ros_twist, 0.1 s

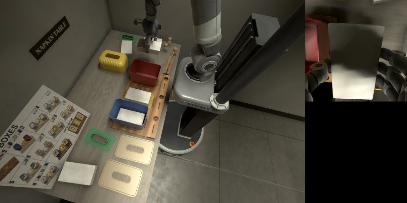R 389 -222 204, 1 -1 -100, 7 -100 1, 86, tips 0 -58 176, 30 50 178, 0 51 178, -30 51 178. Base. Camera 204 553 836, 7 -48 -88, -96 -26 7

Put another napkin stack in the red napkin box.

twist: {linear: {x: -0.037, y: 0.226, z: -0.005}, angular: {x: -0.01, y: 0.01, z: -0.07}}
gripper: {position: 0.071}
thumb: {thumb_x: 0.000, thumb_y: 0.000, thumb_z: 0.000}
index: {index_x: 0.000, index_y: 0.000, index_z: 0.000}
middle: {middle_x: 0.000, middle_y: 0.000, middle_z: 0.000}
ring: {ring_x: 0.000, ring_y: 0.000, ring_z: 0.000}
cmd_vel: {linear: {x: 0.000, y: 0.000}, angular: {z: 0.00}}
